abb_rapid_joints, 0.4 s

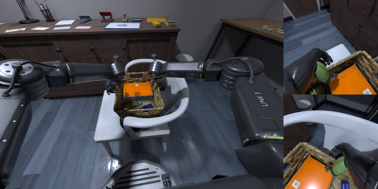R joints 96 29 -109 85 -114 79 -22, 613 -180 578, 41 29 -86, 9 -96 -28, 39, tips 15 22 125, 20 78 125, 4 76 125, -13 72 121, -28 73 109. L joints 100 12 -117 74 -105 75 -21, 626 83 579, 39 -32 -87, -17 -95 27, 39, tips 16 -15 124, 20 -69 125, 4 -67 125, -14 -69 123, -29 -97 106. Torso joints 66. Base. Head -8 46. Camera 103 -12 1035, 69 -10 -72, -14 -99 0
T_ROB_R: MoveAbsJ [96.3,28.7,-109.4,85.0,-114.4,79.5,-21.6], vmax, fine, tool0;
T_ROB_R: g_MoveTo 39.4;
T_ROB_R: Set_thumb [15.0,22.3,124.7];
T_ROB_R: Set_index [20.1,77.6,125.3];
T_ROB_R: Set_middle [3.9,75.7,125.0];
T_ROB_R: Set_ring [-13.2,72.3,121.3];
T_ROB_R: Set_little [-28.1,73.0,109.4];
T_ROB_L: MoveAbsJ [100.1,12.1,-116.8,74.5,-105.4,74.9,-20.9], vmax, fine, tool0;
T_ROB_L: g_MoveTo 38.6;
T_ROB_L: Set_thumb [15.7,-14.7,124.0];
T_ROB_L: Set_index [19.9,-69.5,125.3];
T_ROB_L: Set_middle [4.2,-67.0,124.8];
T_ROB_L: Set_ring [-13.7,-68.7,123.4];
T_ROB_L: Set_little [-28.6,-97.0,105.9];
Set_torso [65.5];
Set_base [0.0,0.0,0.0];
Set_head [-8.0,45.9];

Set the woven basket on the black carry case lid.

T_ROB_R: MoveAbsJ [104.5,31.1,-105.4,89.2,-108.4,87.1,-24.9], vmax, fine, tool0;
T_ROB_R: g_MoveTo 50.3;
T_ROB_R: Set_thumb [14.9,14.4,124.5];
T_ROB_R: Set_index [21.1,79.7,125.2];
T_ROB_R: Set_middle [3.9,79.5,124.9];
T_ROB_R: Set_ring [-12.2,79.8,121.3];
T_ROB_R: Set_little [-27.1,82.0,109.4];
T_ROB_L: MoveAbsJ [108.3,14.9,-112.7,79.2,-100.2,81.6,-23.8], vmax, fine, tool0;
T_ROB_L: g_MoveTo 50.6;
T_ROB_L: Set_thumb [14.7,-13.7,124.0];
T_ROB_L: Set_index [20.8,-79.1,125.2];
T_ROB_L: Set_middle [4.2,-79.0,125.4];
T_ROB_L: Set_ring [-12.9,-80.0,121.9];
T_ROB_L: Set_little [-27.7,-97.6,105.9];
Set_base [0.2,-0.1,0.0];
Set_head [-7.8,45.9];
